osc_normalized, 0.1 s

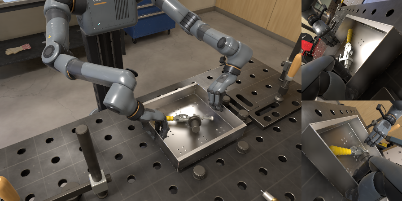R 721 -110 56, 30 1 -95, -1 100 1, 0, tips 16 41 123, 24 54 126, 6 54 125, -13 54 122. L 717 187 59, 31 0 -95, 0 100 0, 0, tips 16 -42 123, 24 -54 125, 6 -55 125, -13 -55 122. Camera 1158 -380 691, -64 37 -67, 50 87 0

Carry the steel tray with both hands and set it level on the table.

[-0.003, -0.009, 0.033, 0.000, 0.000, 0.000, 1.00, 0.000, 0.000, 0.000, 0.000, 0.000, 0.000, 0.000, 0.000, 0.000, 0.000, 0.000, 0.000, -0.011, -0.006, 0.031, 0.000, 0.000, 0.000, 1.00, 0.000, 0.000, 0.000, 0.000, 0.000, 0.000, 0.000, 0.000, 0.000, 0.000, 0.000, 0.000]
